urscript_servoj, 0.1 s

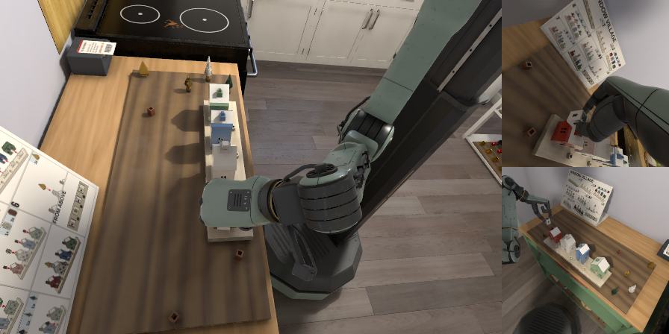R joints -26 23 96 -47 -108 30, 601 92 173, -22 -36 -91, 85 -52 0, 10, tips 20 36 148, 21 77 150, 8 54 76, -14 52 68. Torso joints 755. Base. Camera 765 324 695, -41 -47 -78, -86 49 15
servoj([-0.4565, 0.3934, 1.6769, -0.8140, -1.8877, 0.5182])
rq_move(232)
set_thumb([0.020, 0.036, 0.148])
set_index([0.021, 0.077, 0.150])
set_middle([0.008, 0.054, 0.076])
set_ring([-0.014, 0.052, 0.068])
set_torso([0.755])
set_base([0.000, 0.000, 0.0000])

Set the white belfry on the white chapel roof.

servoj([-0.4164, 0.3567, 1.8426, -0.8050, -1.9041, 0.3467])
rq_move(255)
set_thumb([0.020, 0.043, 0.147])
set_index([0.021, 0.072, 0.148])
set_middle([0.008, 0.053, 0.076])
set_ring([-0.013, 0.051, 0.068])
